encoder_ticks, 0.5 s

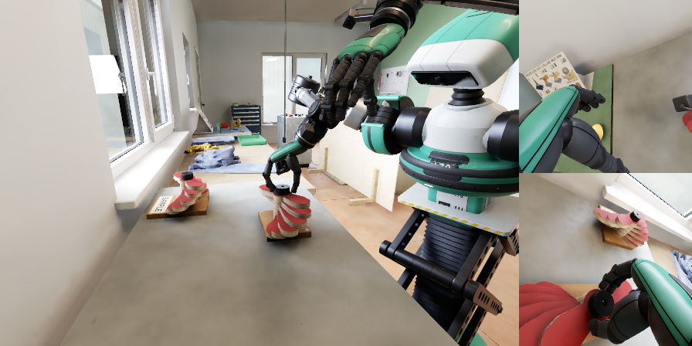R joints 142 51 -122 121 79 -97 119, 486 -243 120, -2 0 -100, 54 -84 -1, 46, tips 15 15 124, 24 75 125, 7 76 125, -10 43 57, -22 42 52. L joints 132 20 -80 88 -97 97 -113, 524 -9 332, 0 0 -100, -100 0 0, 96, tips 15 12 123, 21 -106 124, 4 -106 125, -13 -107 122, -28 -104 102. Torso joints 170. Base. Camera 897 275 362, -52 -80 -29, -84 55 -2
3659,2633,655,3429,2942,948,3406,46,15,15,124,24,75,125,7,76,125,-10,43,57,-22,42,52,3554,2276,1136,3049,943,3151,761,96,15,12,123,21,-106,124,4,-106,125,-13,-107,122,-28,-104,102,170,0,0,2048

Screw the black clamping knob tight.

3654,2921,685,3516,2895,1303,2614,46,15,16,124,24,78,125,6,77,125,-10,40,65,-22,40,58,3554,2276,1136,3049,942,3151,761,96,15,12,123,21,-106,124,4,-106,125,-13,-107,122,-28,-104,102,170,0,0,2048
